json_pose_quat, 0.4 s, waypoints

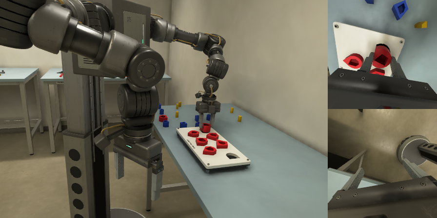R 346 -476 1007, 0 0 -100, -92 38 0, 110. L 430 203 918, 0 0 -100, 84 54 0, 46. Base. Camera 538 -934 1357, -27 91 -31, 96 29 4
{"right": {"position": [0.346, -0.476, 1.007], "rotation": [0.000, 0.556, -0.831, -0.001], "gripper": 0.110}, "left": {"position": [0.430, 0.203, 0.918], "rotation": [0.002, 0.480, 0.877, 0.001], "gripper": 0.046}, "base": [0.000, 0.000, 0.000]}

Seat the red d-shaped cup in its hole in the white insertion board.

{"left": {"position": [0.429, 0.205, 0.909], "gripper": 0.042}}
